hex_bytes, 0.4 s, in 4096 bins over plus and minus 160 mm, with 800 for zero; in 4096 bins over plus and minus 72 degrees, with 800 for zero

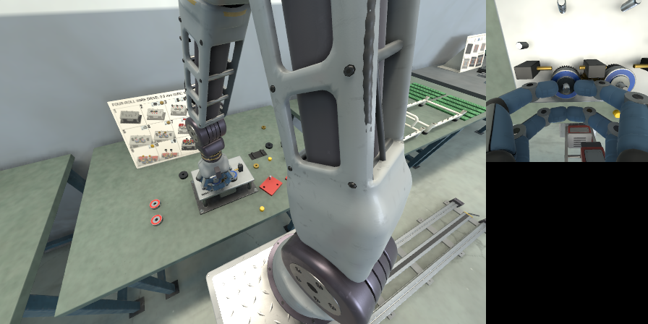R -92 491 334, 0 100 1, 91 0 42, 17, tips 18 -17 130, 18 16 130, -18 5 130, -18 -7 130. Base. Head -24 48. Camera 593, 0 74 67, 100 0 0

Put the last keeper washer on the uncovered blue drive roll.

7FD8058008007FF805CF980079781580087A82180087081C80079481B800800800800800
